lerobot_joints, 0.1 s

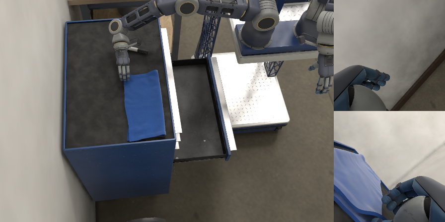R joints 94 71 6 52 68 80 -121, 373 -762 418, 57 1 -82, 82 0 57, 25, tips 13 20 104, 18 58 105, 3 58 105, -10 59 102. L joints -33 3 0 108 -29 41 50, 617 -74 663, 0 0 -100, -100 0 0, 81, tips 13 10 103, 18 -89 104, 3 -89 105, -11 -90 102. Torso joints 605. Camera 1254 -731 1745, -46 8 -88, 12 99 3
{"right_j1.pos": 94.4, "right_j2.pos": 71.1, "right_j3.pos": 6.0, "right_j4.pos": 52.1, "right_j5.pos": 68.3, "right_j6.pos": 79.6, "right_j7.pos": -121.1, "right_grip.pos": 31, "right_thumb_x.pos": 12.7, "right_thumb_y.pos": 20.1, "right_thumb_z.pos": 103.9, "right_index_x.pos": 17.8, "right_index_y.pos": 57.9, "right_index_z.pos": 104.8, "right_middle_x.pos": 3.1, "right_middle_y.pos": 57.7, "right_middle_z.pos": 105.0, "right_ring_x.pos": -10.3, "right_ring_y.pos": 58.7, "right_ring_z.pos": 102.5, "left_j1.pos": -32.7, "left_j2.pos": 2.7, "left_j3.pos": -0.5, "left_j4.pos": 108.1, "left_j5.pos": -29.4, "left_j6.pos": 40.6, "left_j7.pos": 49.9, "left_grip.pos": 100, "left_thumb_x.pos": 12.6, "left_thumb_y.pos": 10.3, "left_thumb_z.pos": 103.3, "left_index_x.pos": 17.8, "left_index_y.pos": -89.0, "left_index_z.pos": 104.3, "left_middle_x.pos": 3.4, "left_middle_y.pos": -89.5, "left_middle_z.pos": 105.3, "left_ring_x.pos": -10.6, "left_ring_y.pos": -90.1, "left_ring_z.pos": 102.1, "t1.pos": 604.8}

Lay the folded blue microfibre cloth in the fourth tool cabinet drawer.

{"right_j1.pos": 95.4, "right_j2.pos": 72.4, "right_j3.pos": 5.6, "right_j4.pos": 49.1, "right_j5.pos": 67.6, "right_j6.pos": 81.3, "right_j7.pos": -119.8, "right_grip.pos": 31, "right_thumb_x.pos": 12.7, "right_thumb_y.pos": 20.2, "right_thumb_z.pos": 104.0, "right_index_x.pos": 17.8, "right_index_y.pos": 58.0, "right_index_z.pos": 104.7, "right_middle_x.pos": 3.3, "right_middle_y.pos": 58.3, "right_middle_z.pos": 104.6, "right_ring_x.pos": -10.3, "right_ring_y.pos": 58.8, "right_ring_z.pos": 102.4, "left_j1.pos": -32.7, "left_j2.pos": 2.7, "left_j3.pos": -0.5, "left_j4.pos": 108.1, "left_j5.pos": -29.5, "left_j6.pos": 40.6, "left_j7.pos": 49.9, "left_grip.pos": 100, "left_thumb_x.pos": 12.6, "left_thumb_y.pos": 10.3, "left_thumb_z.pos": 103.3, "left_index_x.pos": 17.8, "left_index_y.pos": -89.0, "left_index_z.pos": 104.3, "left_middle_x.pos": 3.4, "left_middle_y.pos": -89.5, "left_middle_z.pos": 105.3, "left_ring_x.pos": -10.6, "left_ring_y.pos": -90.1, "left_ring_z.pos": 102.1, "t1.pos": 604.8}
